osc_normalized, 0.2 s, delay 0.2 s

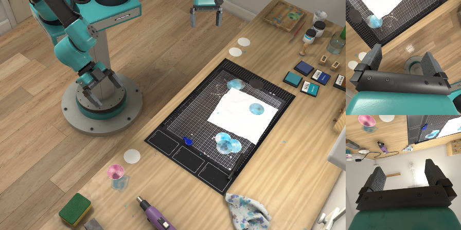R 719 -239 238, 71 28 -64, -33 94 5, 94. L 624 253 269, 43 -24 -87, -42 -91 4, 94. Camera 1461 -536 1175, -47 37 -80, 56 82 5

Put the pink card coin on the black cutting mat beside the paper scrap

[0.061, -0.013, -0.025, 0.148, 0.032, -0.164, -1.00, 0.000, 0.000, 0.000, 0.000, 0.000, 0.000, -1.00]
